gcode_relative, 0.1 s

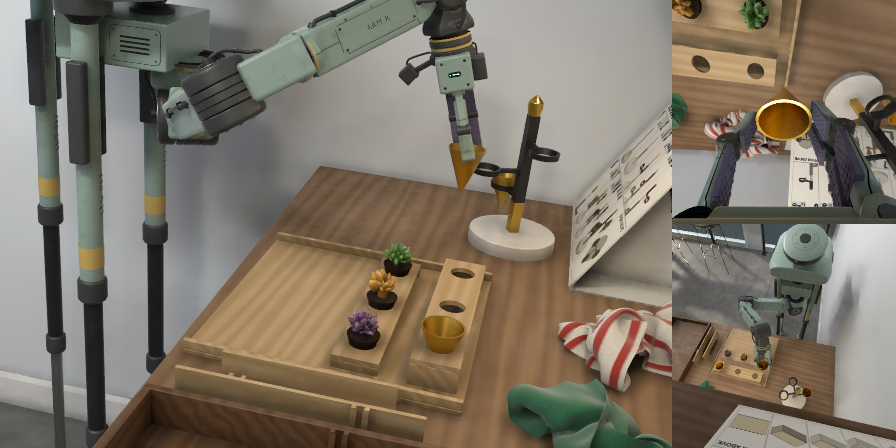R 730 -98 241, 29 2 -96, -8 100 0, 58. Base. Camera 771 -1388 619, -17 91 -39, 97 22 9

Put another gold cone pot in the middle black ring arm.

G91 G1 X0.1 Y19.7 Z2.2 A-0.1 B0.1 C1.7 S53.8
